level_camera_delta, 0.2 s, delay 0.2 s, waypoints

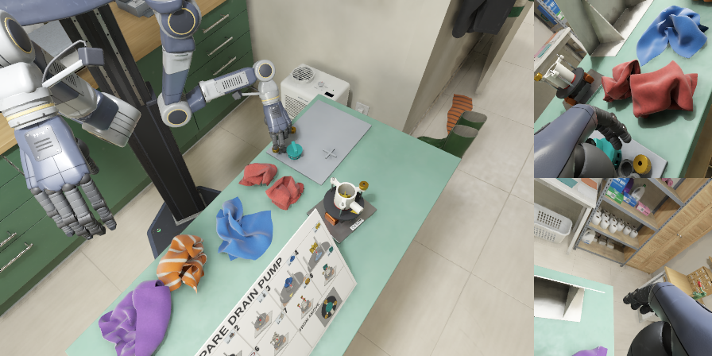R -297 439 284, 0 100 0, 44 0 -90, 96, tips 15 -12 123, 21 106 124, 4 106 125, -13 107 122, -28 104 102. L -38 901 777, 0 100 0, -33 0 94, 37, tips 15 -20 124, 24 -73 126, 6 -73 126, -10 -40 66, -21 -39 59. Base. Camera 966, -6 82 57, 100 7 0

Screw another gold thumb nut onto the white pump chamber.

R500500500500500500500 L500528500499498500499t500500500m500500500r500500499l500500500 B500500500
